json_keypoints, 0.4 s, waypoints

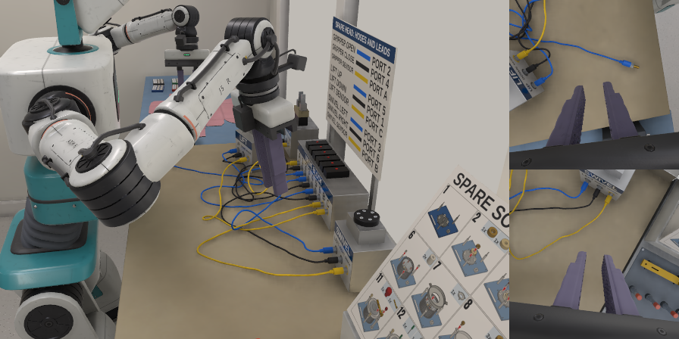R 405 -350 1101, 19 4 -98, 24 -97 1, 23. L 343 342 1024, -3 -17 -98, -98 17 0, 27. Base. Camera 175 -1088 1497, 23 87 -43, 97 -25 1
{"right": {"points": [381.7, -354.7, 1218.3, 399.4, -328.7, 1100.5, 409.9, -370.7, 1100.7]}, "left": {"points": [347.3, 362.4, 1142.3, 320.1, 345.7, 1024.3, 366.4, 337.6, 1024.1]}, "base": [0.0, 0.0, 0.000]}

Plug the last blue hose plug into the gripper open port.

{"left": {"points": [337.5, 355.0, 1119.4, 305.9, 352.1, 1001.3, 344.0, 324.4, 1001.2]}}
